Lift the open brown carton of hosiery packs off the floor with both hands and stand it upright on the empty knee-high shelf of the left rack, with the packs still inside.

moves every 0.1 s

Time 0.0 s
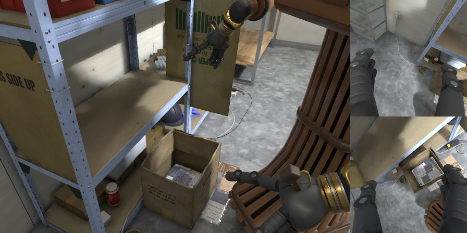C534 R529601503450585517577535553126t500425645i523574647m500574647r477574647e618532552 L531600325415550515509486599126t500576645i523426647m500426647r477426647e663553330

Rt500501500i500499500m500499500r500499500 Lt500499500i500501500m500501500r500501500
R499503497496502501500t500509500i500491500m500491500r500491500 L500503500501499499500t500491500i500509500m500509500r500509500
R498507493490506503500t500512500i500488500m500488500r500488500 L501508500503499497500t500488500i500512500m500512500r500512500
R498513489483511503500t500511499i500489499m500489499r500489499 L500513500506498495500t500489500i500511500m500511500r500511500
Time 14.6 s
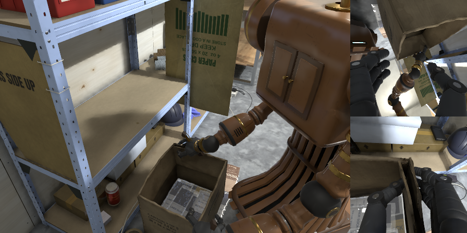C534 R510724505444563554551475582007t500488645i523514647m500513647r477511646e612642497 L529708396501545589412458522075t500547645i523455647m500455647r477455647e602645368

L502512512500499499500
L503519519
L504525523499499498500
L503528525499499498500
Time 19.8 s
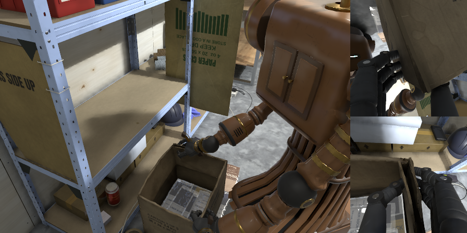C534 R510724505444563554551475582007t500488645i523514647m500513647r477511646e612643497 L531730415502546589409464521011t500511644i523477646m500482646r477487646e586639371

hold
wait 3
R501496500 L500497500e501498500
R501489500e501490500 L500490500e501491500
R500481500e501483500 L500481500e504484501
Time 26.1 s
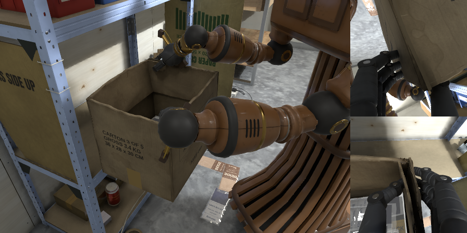C534 R485602489442565549553484583007t500488645i523514647m500513647r477511646e596586487 L505602399501553585411462525011t500511644i523477646m500482646r477487646e584578374

R464486513500502500500 L457486513
R463493517500502500500 L458493517501500501500
R463498518 L461497519
R465500518 L465500519
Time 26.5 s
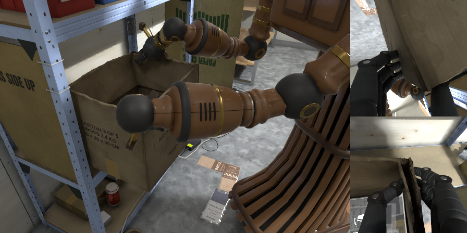C534 R467598496444565551555484582007t500488645i523514647m500513647r477512646e576585498 L484598405503552585412462527011t500511644i523477646m500482646r477487646e567566373

R467501518500499501500 L469501519500498502500
R469502517500498501500 L473501519500497502500
R471503515500498500500 L477501517500496501500
R506497497500500500500 L504497497500500501500
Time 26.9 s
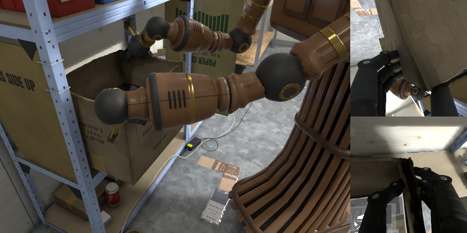C534 R452599504443565550554484583007t500488645i523514647m500513647r477512646e563581506 L472599414501552585411462525011t500511644i523477646m500482646r477487646e556556374

hold
hold
L502497500501499501500
Lt500481490i500512496m500512497
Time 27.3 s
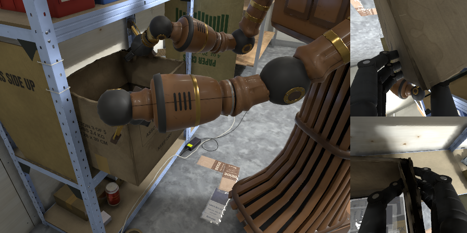C534 R457598501443565551554484582007t500488645i523513647m500513647r477512646e567582504 L476599411503552585412462526011t500511644i523476646m500482646r477488646e558559373

R499500501
R497498501 L498498501
R493498504 L495498504
R486500508500499500500 L489499508500498501500
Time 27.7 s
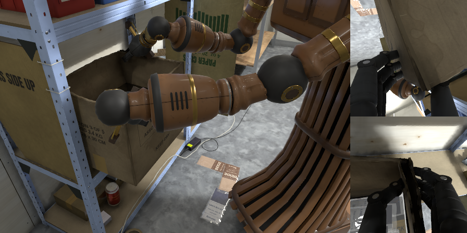C534 R455599502443565550554484582007t500488645i523514647m500513647r477512646e565582505 L474599412502552585412461526011t500511644i523477646m500482647r477488646e557557373

R480501510500498500500 L485501511500497501500
R480502510500498500500 L486501510500497501500
R483502508500498501500 L488502508500497501500
R489505505 L492505505
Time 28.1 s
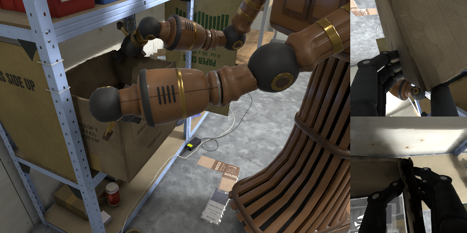C534 R446601507442565549552484584007t500488645i523514647m500513647r477512646e559579508 L468601417500553585411462523011t500511644i523477646m500482647r477488646e552551373

R494509503500499500500 L496509502501498501500
R498510501 L498510500
R501509500 L499508499
R502506499 L500505498
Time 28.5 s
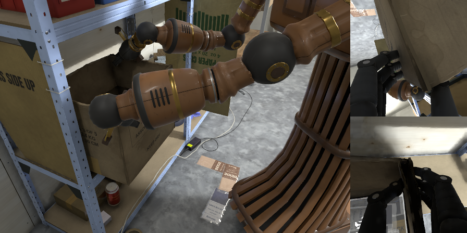C534 R444606507441565548551484584007t500488645i523514647m500513647r477512646e559579507 L466606418499552585410462522011t500511644i523477646m500482647r477488646e548546372

R502503500 L500503499
R501501500
hold
hold
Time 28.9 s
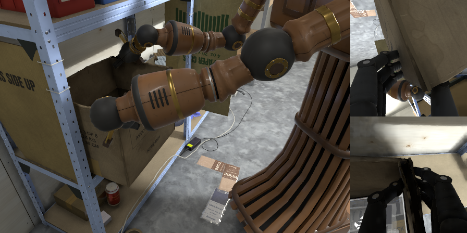C534 R444608507441565548551484584007t500488645i523514647m500513647r477512646e559580507 L467607418499552585410462522011t500511644i523477646m500482647r477488646e547544371

hold
Ri500487495r500488496 L500498499
hold
R502496500
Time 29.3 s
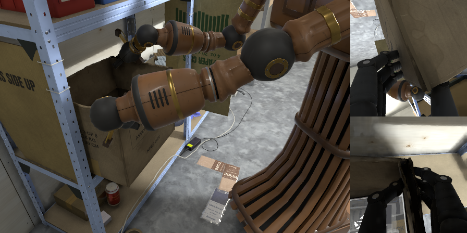C534 R444607507441565548551484584007t500488645i523514647m500513647r477511646e559580507 L467607418499552585410462522011t500511644i523477646m500482647r477488646e547544371

L499497499
hold
hold
L500498499
Rt500516492i500490496m500490496r500491496
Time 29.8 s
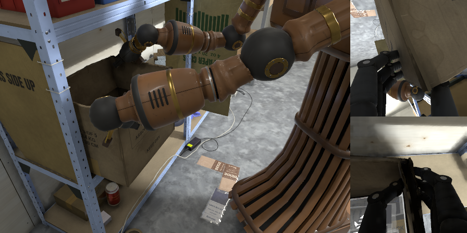C534 R444607507441565548551484584007t500488645i523513647m500512647r477511646e559580507 L466607417499552585410462522011t500511644i523477645m500482647r477488646e547544371

R503497499501498501500t500506498i500496499m500496499r500496499
R505495497502497502500t500499500i500501500m500501500r500501500
R509492494504494504500t500498500i500502500m500502500r500502500
R514488489506490507500t500497500i500503500m500503500r500503500
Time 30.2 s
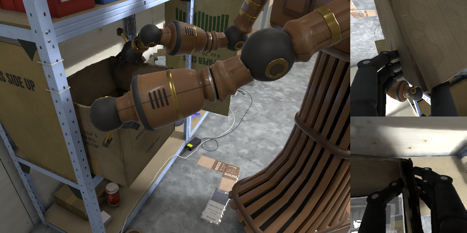C534 R446605506437562547547483586011t500485645i523516647m500514647r477512647e563580508 L467607417499552585410462522011t500511644i523477645m500482647r477488646e547544371

R521486484508486509500t500497500i500503500m500504500r500505500
R526483480510483510500t500489500i500510500m500511499r500511500
R530482477511481510500t500481500i500516500m500516499r500516500
R532482476511481510500t500479500i500517500m500521499r500520500
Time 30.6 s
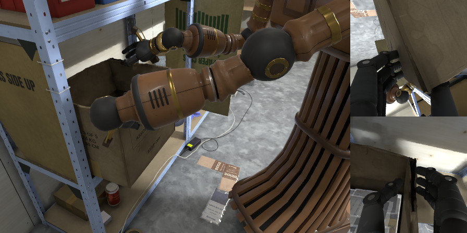C534 R456598497419546537528475593031t500476645i523525647m500525647r477523647e581582511 L467607417499552585410462522011t500511644i523477645m500482647r477488646e547544371

R534484473510480510500i500513500m500514500
R536486471509480510500i500508499m500506499
R538488468508480510500i500504499m500501500
R539490466507479509500
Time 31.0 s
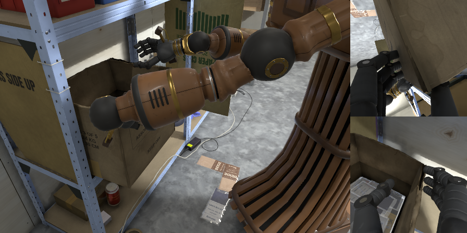C534 R471591484406529516505465593058t500462645i523537647m500538646r477537647e604580511 L467607417499553585410462522011t500511644i523477645m500482647r477488646e547544371

R539493465505479508500
R539496465503481507500t500499500
R535499468501483506500
R529501473499486505500
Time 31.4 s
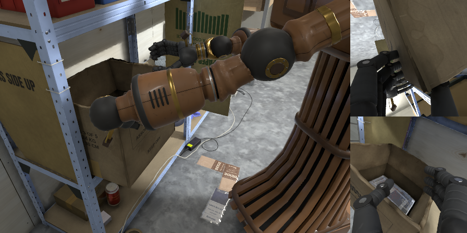C534 R486589471402520493485459590059t500461645i523538646m500538647r477538647e623575508 L467607417499553585410462522011t500511644i523477645m500482647r477488646e547544371

R521502481499490504500
R513502488499493502500
R507502494
hold
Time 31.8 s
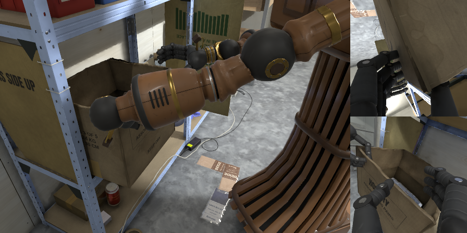C534 R493589463403515480475459588060t500461645i523538646m500538647r477538647e630572506 L467607417499553585410462522011t500511644i523477645m500482647r477488646e547544371

hold
hold
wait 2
R500501500
hold
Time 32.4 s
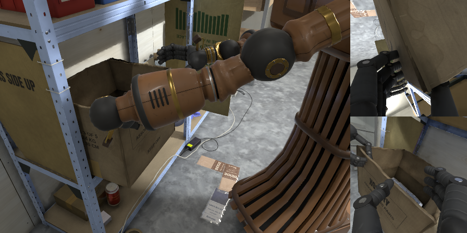C534 R494590463403515479475459588060t500461645i523538646m500538647r477538647e630572506 L467607417499553585410462522011t500511644i523477645m500482647r477488646e547544371

hold
hold
R508501493500496502500
R516503485500492503500 L500499499
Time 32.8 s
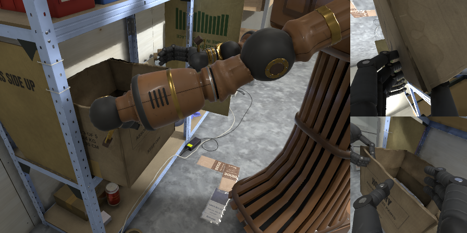C534 R496591461404514476472459587060t500461645i523538646m500538647r477538647e631571505 L467607417499553585410462522011t500511644i523477645m500482647r477488646e547544371

R524511477500488503500 L501500499
R527519471499485503500 L501501499t500480489i500511497m500512495r500510496
R521530470498486502500 L501501499
R513540473497488499500 L502501499
